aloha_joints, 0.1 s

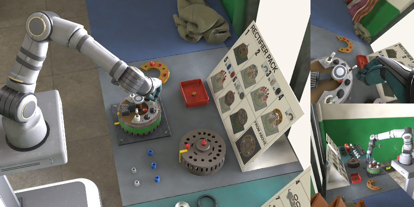R joints 131 -39 97 108 79 74 -99, 491 -26 137, 0 0 -100, 77 64 0, 0, tips 12 40 102, 19 41 105, 5 40 104. Torso joints 495. Base. Camera 315 -1001 1279, 12 64 -76, 98 -21 -2
[2.291, -0.674, 1.700, 1.881, 1.387, 1.285, -1.724, 0.00, 0.012, 0.040, 0.102, 0.019, 0.041, 0.105, 0.005, 0.040, 0.104, 0.495, 0.000, 0.000, 0.000]

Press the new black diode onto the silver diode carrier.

[2.314, -0.689, 1.737, 1.903, 1.417, 1.265, -1.761, 0.00, 0.021, 0.078, 0.070, 0.012, 0.018, 0.090, 0.003, 0.021, 0.089, 0.495, 0.000, 0.000, 0.000]
